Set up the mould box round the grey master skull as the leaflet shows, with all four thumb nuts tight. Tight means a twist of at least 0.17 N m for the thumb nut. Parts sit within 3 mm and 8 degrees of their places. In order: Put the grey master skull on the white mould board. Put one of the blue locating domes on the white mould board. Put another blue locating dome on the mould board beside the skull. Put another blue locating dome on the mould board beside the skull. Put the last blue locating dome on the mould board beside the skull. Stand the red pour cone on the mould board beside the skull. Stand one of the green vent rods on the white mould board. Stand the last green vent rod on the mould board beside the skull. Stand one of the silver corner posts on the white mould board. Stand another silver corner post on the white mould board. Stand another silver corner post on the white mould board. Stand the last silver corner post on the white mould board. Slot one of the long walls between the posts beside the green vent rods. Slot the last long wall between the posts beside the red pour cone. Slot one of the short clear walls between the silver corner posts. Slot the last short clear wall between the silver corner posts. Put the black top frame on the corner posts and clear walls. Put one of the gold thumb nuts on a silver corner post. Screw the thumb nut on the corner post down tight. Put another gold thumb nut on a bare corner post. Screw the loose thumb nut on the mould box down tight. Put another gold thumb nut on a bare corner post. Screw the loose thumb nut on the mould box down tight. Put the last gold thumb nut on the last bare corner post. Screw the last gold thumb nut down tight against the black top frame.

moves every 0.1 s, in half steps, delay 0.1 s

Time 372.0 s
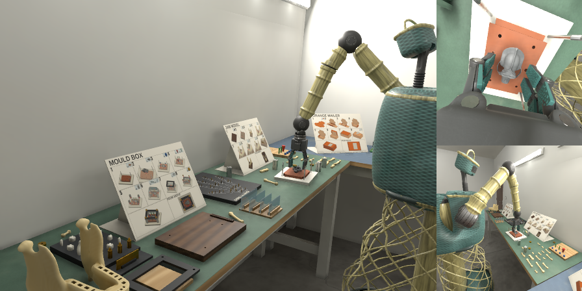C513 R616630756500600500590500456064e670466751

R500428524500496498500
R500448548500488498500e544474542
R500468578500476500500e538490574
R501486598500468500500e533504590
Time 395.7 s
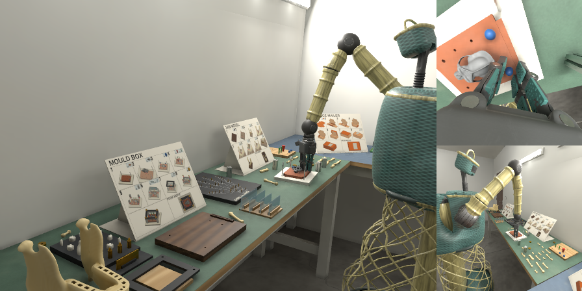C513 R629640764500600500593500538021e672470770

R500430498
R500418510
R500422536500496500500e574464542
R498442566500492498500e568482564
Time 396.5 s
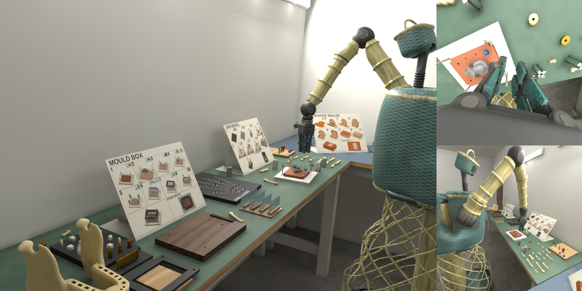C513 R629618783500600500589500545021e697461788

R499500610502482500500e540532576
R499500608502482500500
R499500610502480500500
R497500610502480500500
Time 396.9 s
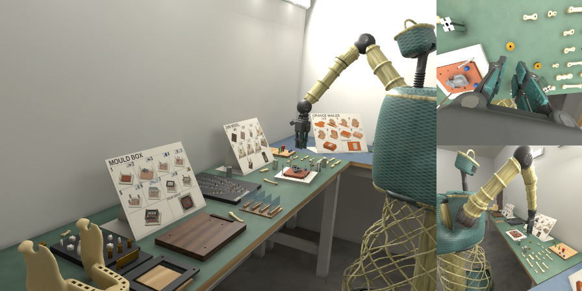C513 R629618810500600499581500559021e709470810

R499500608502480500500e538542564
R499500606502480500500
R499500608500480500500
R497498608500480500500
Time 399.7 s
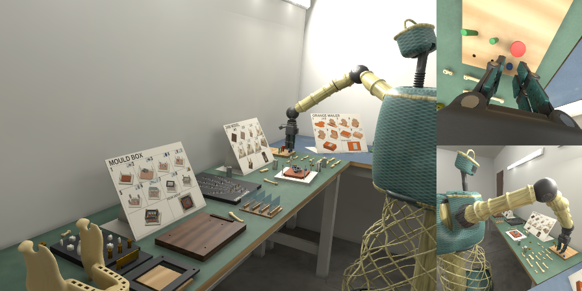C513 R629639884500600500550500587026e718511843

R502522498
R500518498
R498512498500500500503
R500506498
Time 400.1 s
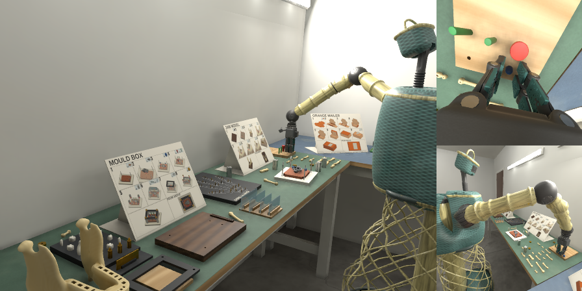C513 R629644884500600500550500587029e716514844

R500502498500500500495
hold
hold
hold
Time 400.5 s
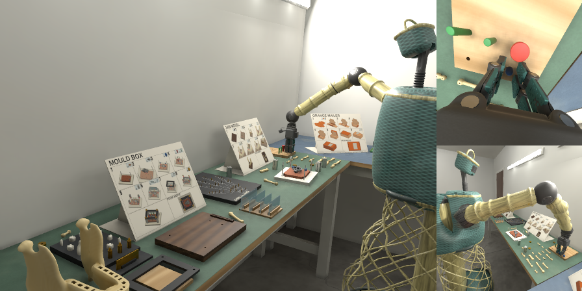C513 R629644884500600500550500587024e716514844

hold
R500498500500500500476
hold
hold
hold
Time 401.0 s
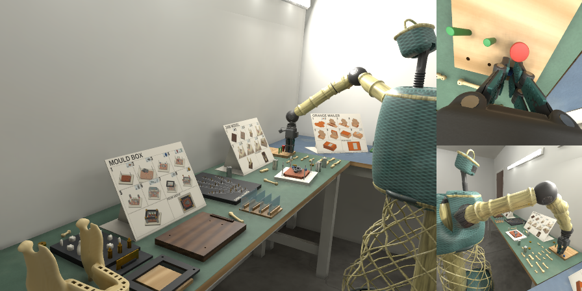C513 R629644884500600500550500587010e716514844

R500490498e508498502
R500476498e512490500
R500460498e514480496
R500444498e516472492
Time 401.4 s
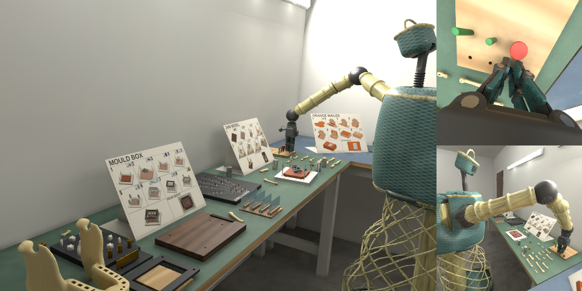C513 R629640884500600500550500587010e718512844

R498426496e520464490
R498414492e522454486
R494414470500502500500e518446480
R488430438500506498500e508444472
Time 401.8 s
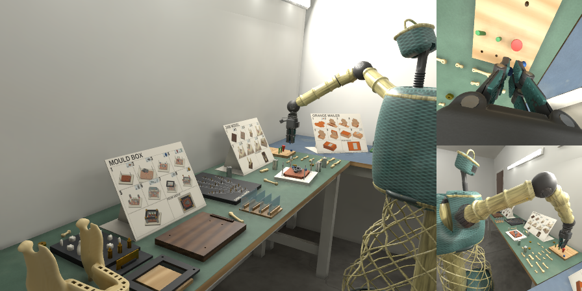C513 R629625882499600500550500587010e722505842

R481450412500510498500
R479470398500512498500
R479484392500514500500
R479494392498514500500e474460462
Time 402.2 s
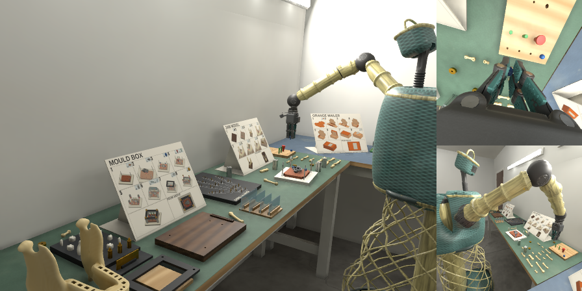C513 R624615860500600501558499582010e719489832

R479498392498516500500e472468464
R479500392498516500500e466466458
R479500392498516500500e460464454
R479500392500516500500e458466450
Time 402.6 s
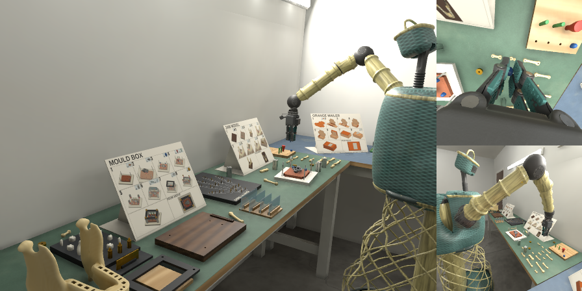C513 R620615839500600500566500575010e714484825

R479500392500516500500e456468448
R479500392498518500500e454470444
R479498394498518500500e454470440
R479500390500518500500e454474438
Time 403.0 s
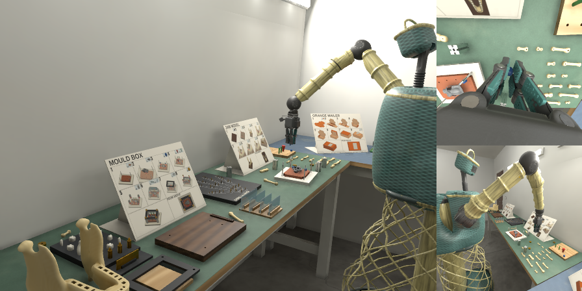C513 R615615813500600500577500564010e701474809

R479500390500516500500
R479500392498516500500
R479498392498516500500
R479500392498516500500e456482428
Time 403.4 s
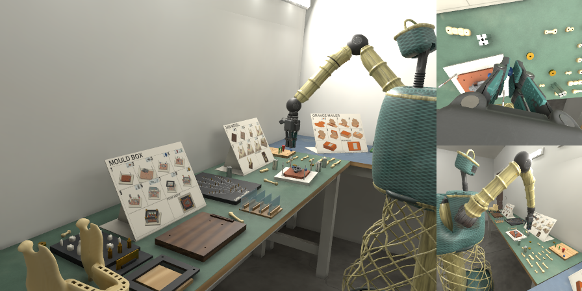C513 R610615789500600500584500554010e691468793

R479500392500516500500e458486428
R477498392500516500500
R481500398498514500500
R483504402498512500500
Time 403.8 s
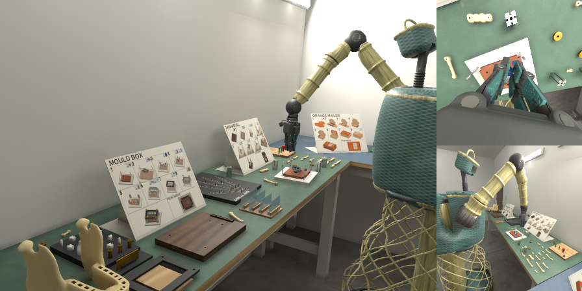C513 R606615769500600501589500545010e684466780

R483510410498510500500e466500440
R486520420500508500500e464508446
R490534442500506500500
R494550470
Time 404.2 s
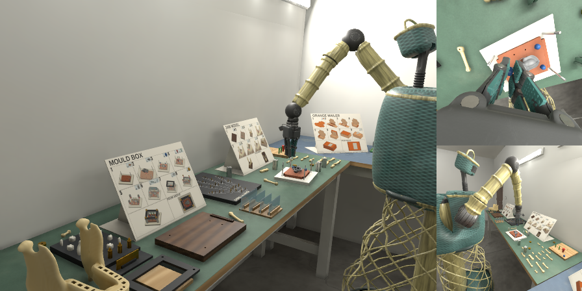C513 R603618750500600501592499538010e676465766

R498556492
R500554500
R500546500
R500536498
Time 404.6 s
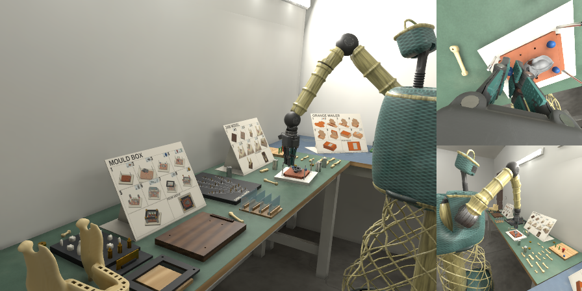C513 R602630748501600500593499538010e667472762

R500528500
R502522500
R502514500
R500506500
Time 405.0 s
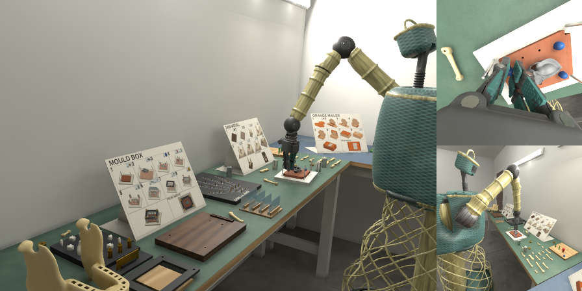C513 R602636748500600500593500538010e663476760

hold
hold
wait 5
R500502500
R500506500
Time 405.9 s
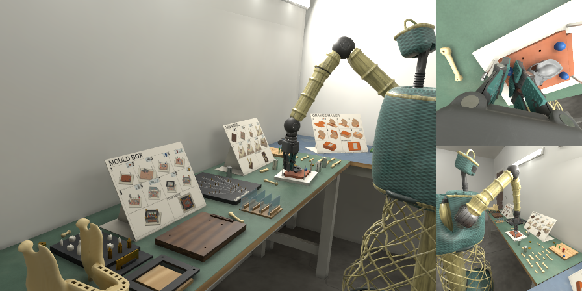C513 R602636748500600500593500538010e663476760

R500508500
R500510500
R500510500
R500508500
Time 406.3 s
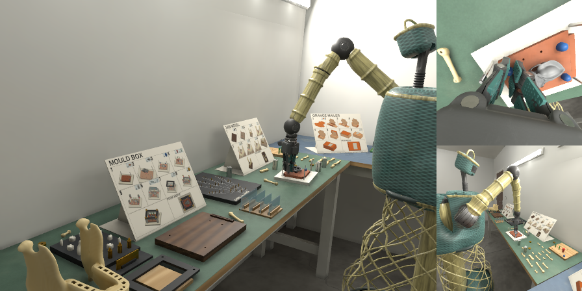C513 R602638748500600500593500538010e662477760

R500508500
R500510500e496508508
R500510500e496508508
R500506500e496504502
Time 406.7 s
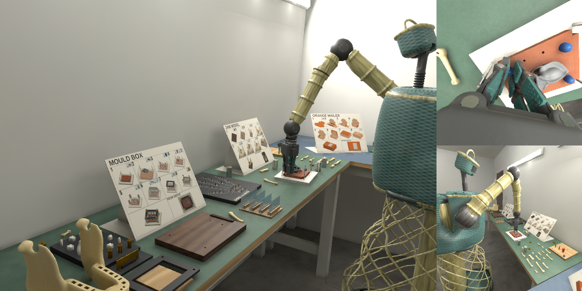C513 R602640748500600500593500537010e660479761

R500500500
hold
hold
hold
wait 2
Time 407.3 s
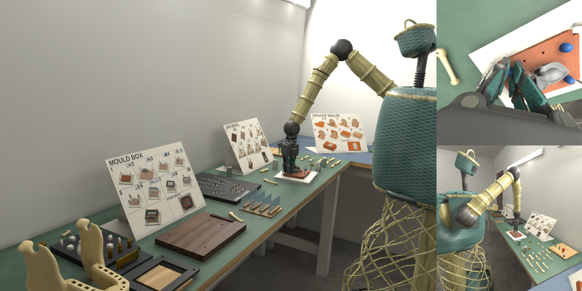C513 R602640748500600500593500538010e660479761

R500500500500500500515
R500500500500500500511
hold
hold
R500494500
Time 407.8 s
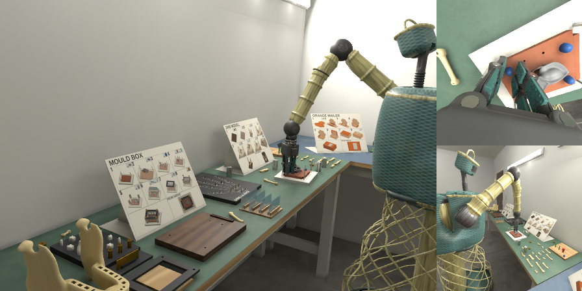C513 R602640748500600500593500538021e660479761

R500476500
R500454500
R500430498
R502418506
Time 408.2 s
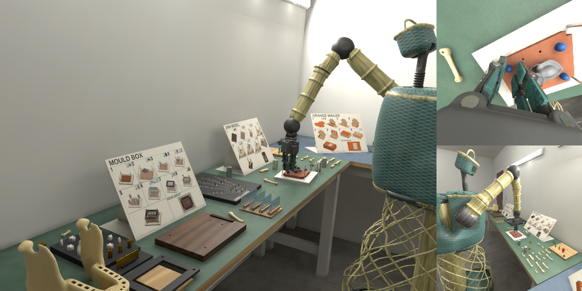C513 R602633748500600500593500537021e666473761

R508424536500498500500e560460542
R514442568498494500500e560474566
R521468594498490500500e552490576
R523488606500488500500e544502580
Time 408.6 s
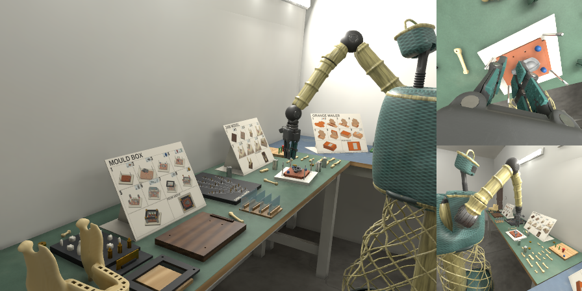C513 R604619755500600500592500539021e676467769

R523498608500486500500e541510582
R521498608500486498500e540512578
R523500610502486498500e542514576
R525500608502486500500e544516574
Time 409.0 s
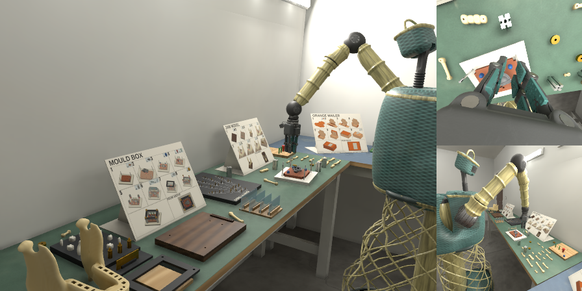C513 R610618782500600499587500550021e688469791

R523500606502484500500e546518572
R523500608502484500500
R523500608500484500500
R523498608500484500500
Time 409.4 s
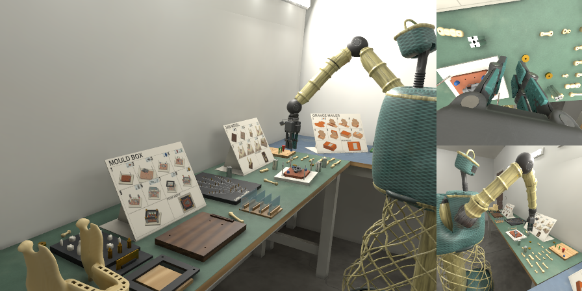C513 R615618806500600500580500560021e699474807

R523500606502484500500e548528562
R523498608502484500500
R523498608502484500500
R523500608502484500500
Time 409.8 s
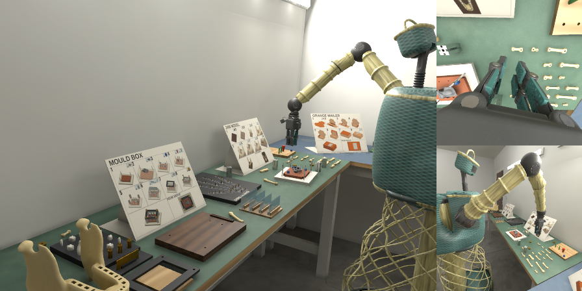C513 R620618826500600500573500568021e707479818

R523500606500484500500e544538552
R523500608500484500500e546542552
R523500608502484500500e540540544
R523500604502486500500e534538538
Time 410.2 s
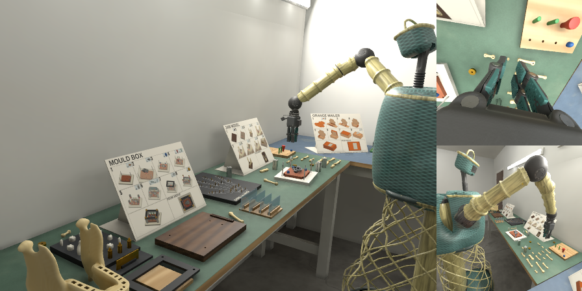C513 R626618854500600499563501578021e720490832

R521498598502488500500e528536534
R519502592502488500500e522536530
R517508584502490500500
R514514576502492500500
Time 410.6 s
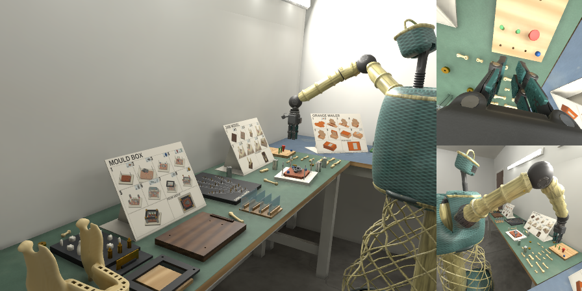C513 R630618873500600500556500583021e725496837

R514522568500492500500
R512526556500494500500
R510534540502496500500
R506536528e498530514
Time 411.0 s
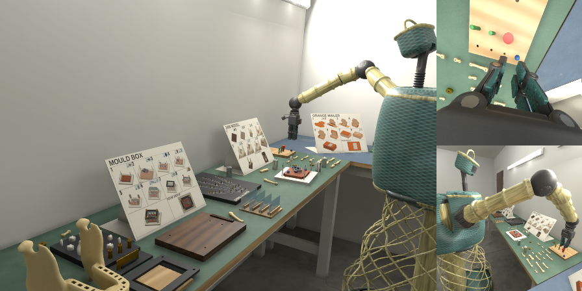C513 R634624889500600499551501586021e725506843

R502534514
R500530506
R498524500
R498516498
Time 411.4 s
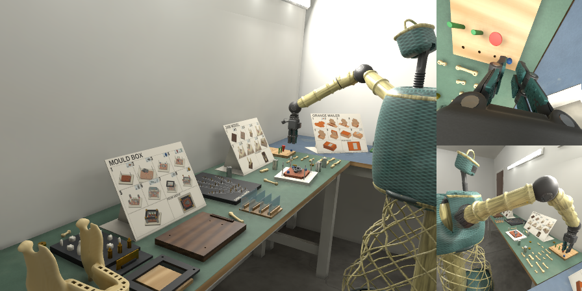C513 R634631892500600500550500587021e724510844

R500508498
hold
hold
hold
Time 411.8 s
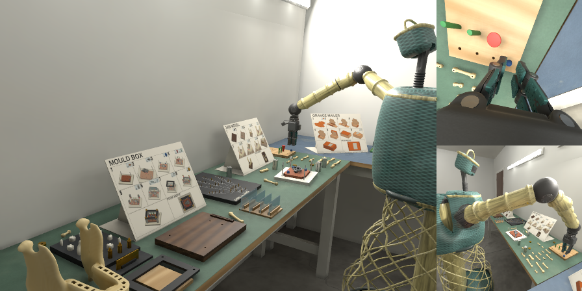C513 R634633892500600500550500587021e723511845

hold
R500514498500498500503
R500528498
R498534498500500500500
R498532500
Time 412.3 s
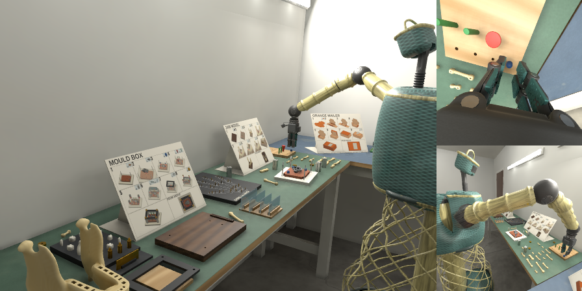C513 R634638892500600500549500587024e722513845

R500528498
R500522498
R500516500
R500514500
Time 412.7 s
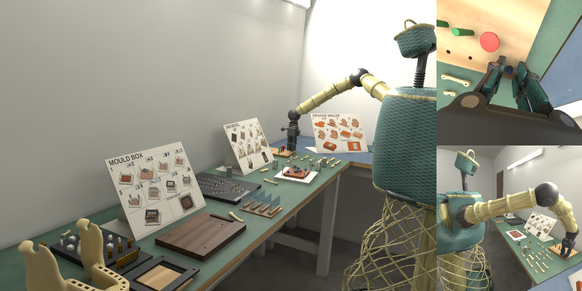C513 R634643892500600500550500587024e720516846

hold
hold
hold
hold
R500500498500500500476
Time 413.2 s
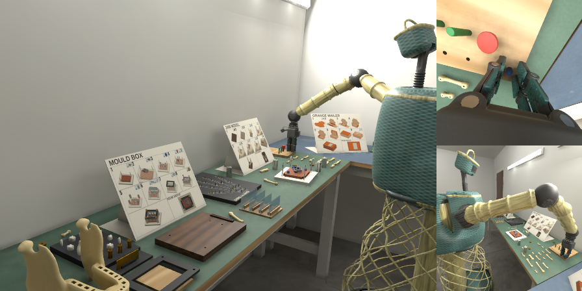C513 R634644892500600500550500587024e720517846

hold
hold
hold
R500496500e510504504
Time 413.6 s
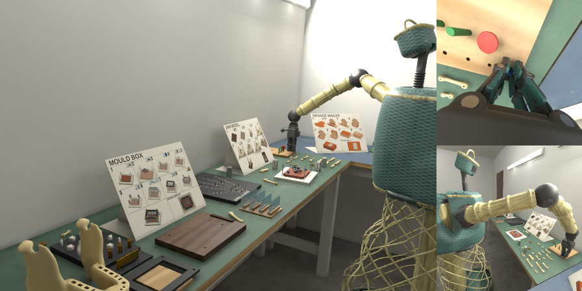C513 R634645892500600500550500587010e720517846

R500482500e512496502
R500468498
R500448498
R500434496
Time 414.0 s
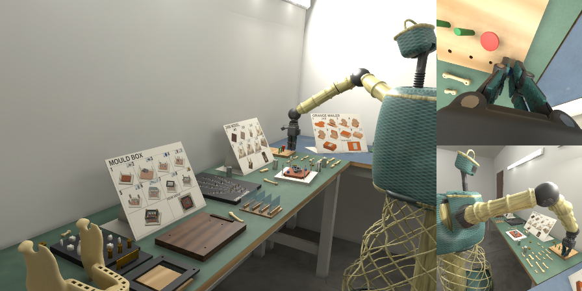C513 R634638892500600500550500587010e722514846

R498418492
R498412482e524452484
R496420452500496500500e524448482
R492438422500490500500e518446476
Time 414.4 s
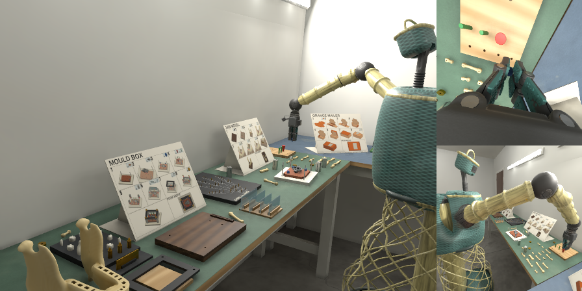C513 R634621887499600500549500587010e728503842

R489460402500486498500e508450474
R489476392498486498500e502456476
R489490388498484498500e496462476
R489498388498484500500e490468476
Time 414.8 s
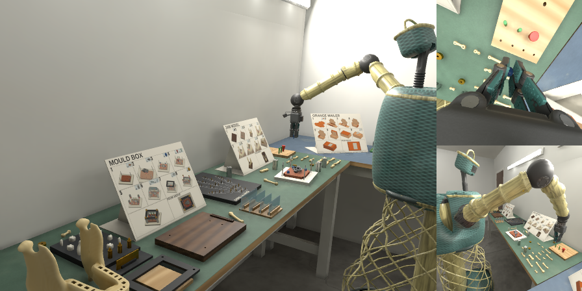C513 R632615868500600500540500592010e729495838

R487500388498484500500e488472476
R487500386498482500500e484472476
R487500388500482500500e480474476
R489500388500482500500e478476476
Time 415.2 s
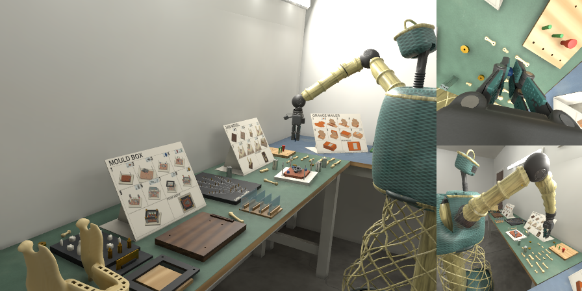C513 R629615841500600501526499596010e725486830

R489500388498480500500
R487500390498480500500
R487500388498482500500e466478468
R489500388500482500500e464482468
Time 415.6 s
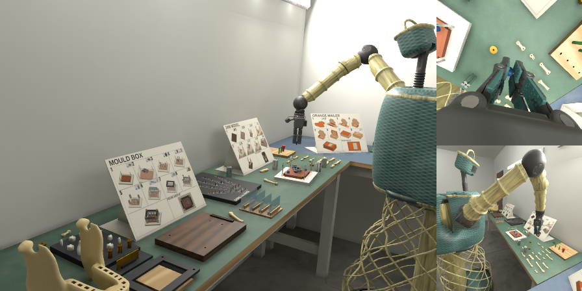C513 R626615816500600500512500599010e718480823

R489500390500480500500
R489500388498480500500
R489500390498482498500e458486464
R487500390498482500500e456488464
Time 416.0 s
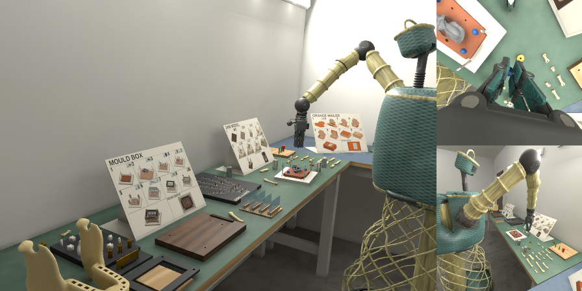C513 R624615792500600501498499600010e708476815

R487500390498482500500e454488460
R489500388498482500500e454488456
R489500390498484500500e454490452
R489500390498484500500e452490450
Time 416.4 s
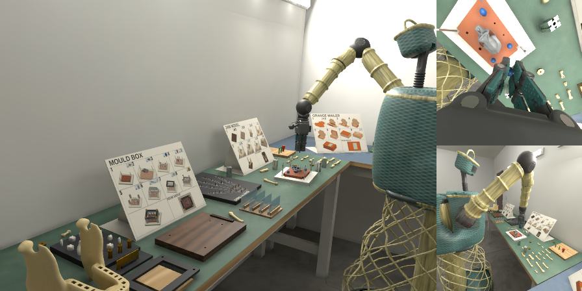C513 R621615771500600500486500599010e700473807

R489500396498486500500e452494452
R491504402500488500500e452496452
R491516412498488500500e452502454
R492526426498490500500e452508456
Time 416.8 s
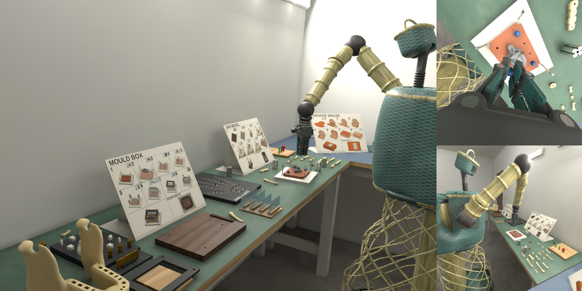C513 R619616749500600501476499597010e689471795

R494542454e454518468
R498556480e456522478
R500556496e462524484
R500552500e466522486
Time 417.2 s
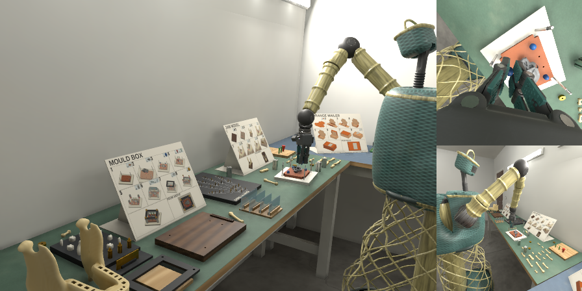C513 R618626740501600500473500596010e678474787

R500542500e472518486
R502534500e476514488
R500524500e484510490
R500518500e488508492
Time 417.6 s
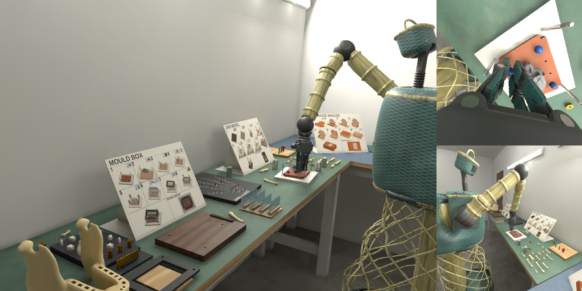C513 R618635740500600500473500596010e671479784

R500510500e494504496
Re498500498
hold
hold
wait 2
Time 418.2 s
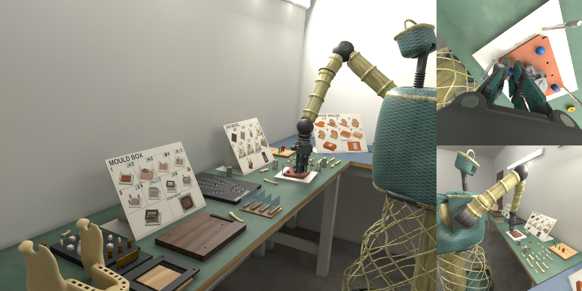C513 R618636740500600500473500596010e670480783

hold
R502502498
R502504498
R500506498
R500508500
R500508500
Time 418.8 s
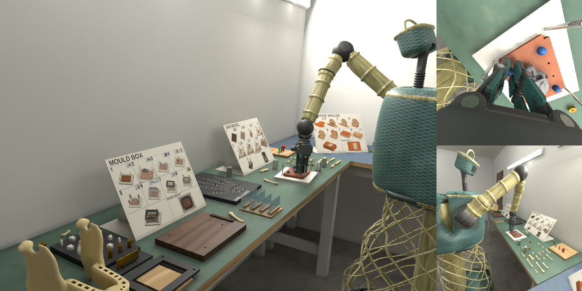C513 R618638740500600500473500596010e669480783

R500508500
R500508500
R500510498
R500510498
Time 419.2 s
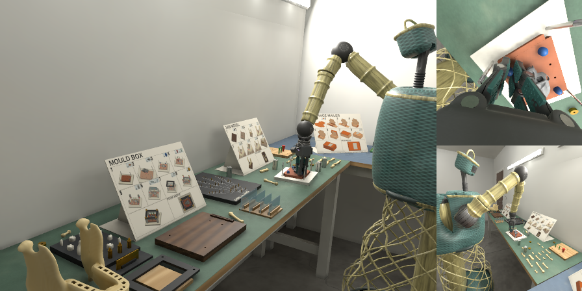C513 R618640740500600500473500596010e668481782

R500508500
R500506500
hold
hold
R500500500
